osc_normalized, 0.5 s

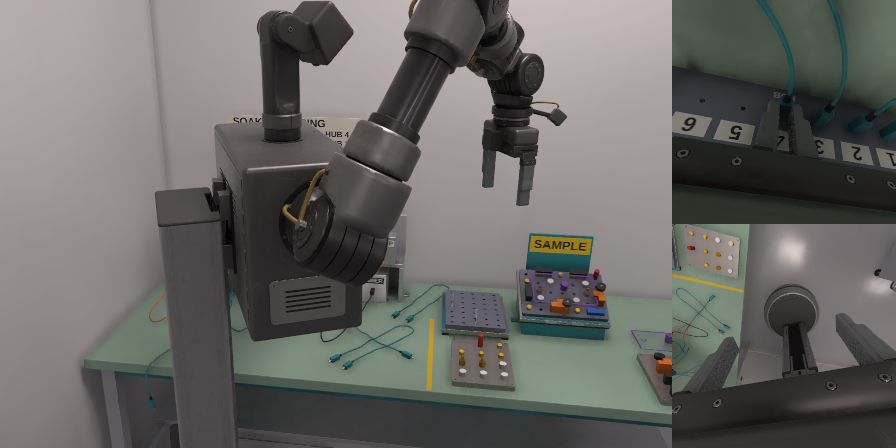R 457 -27 558, 0 0 -100, 0 -100 0, 110. L 180 775 56, 19 38 -91, -90 44 0, 12. Base. Camera -158 -1003 883, 27 90 -33, 96 -29 0

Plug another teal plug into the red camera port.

[-0.001, -0.002, 0.000, 0.000, 0.000, 0.000, -1.00, -0.003, -0.011, 0.017, 0.000, 0.000, 0.000, 0.55, 0.000, 0.000, 0.000]
